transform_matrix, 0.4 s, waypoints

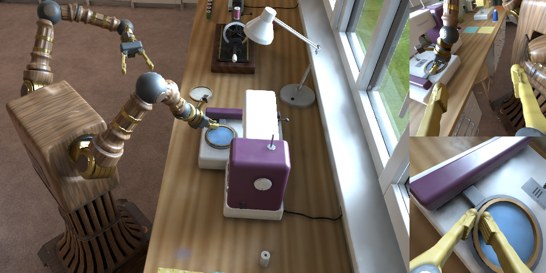R 550 -244 876, 69 -13 -71, -16 -99 1, 4. L 406 69 1058, -32 -86 -39, -95 31 8, 100. Camera -212 -1085 1954, 45 54 -71, 76 -65 0
right matrix: 0.704 -0.165 0.690 0.550 -0.107 -0.986 -0.126 -0.244 0.702 0.015 -0.712 0.876; gripper: 0.004
left matrix: -0.048 -0.947 -0.317 0.406 -0.398 0.310 -0.864 0.069 0.916 0.085 -0.392 1.058; gripper: 0.100

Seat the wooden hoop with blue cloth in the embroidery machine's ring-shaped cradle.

right matrix: 0.705 -0.165 0.690 0.550 -0.106 -0.986 -0.127 -0.244 0.701 0.016 -0.713 0.875; gripper: 0.016
left matrix: -0.049 -0.947 -0.316 0.406 -0.398 0.309 -0.864 0.069 0.916 0.084 -0.392 1.058
